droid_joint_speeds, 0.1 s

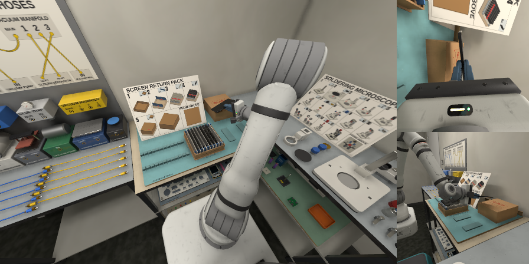R joints 51 22 126 106 60 -67, 530 -286 149, 94 16 -30, 26 22 94, 6. Torso joints 380. Base. Head -23 46. Camera -3 119 612, 64 -27 -72, -39 -92 0

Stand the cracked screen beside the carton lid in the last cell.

[-0.03, -0.15, -0.13, -0.78, -0.19, 0.31, 1.00, 0.000, 0.000, 0.000, 0.00, 0.00, 0.00]
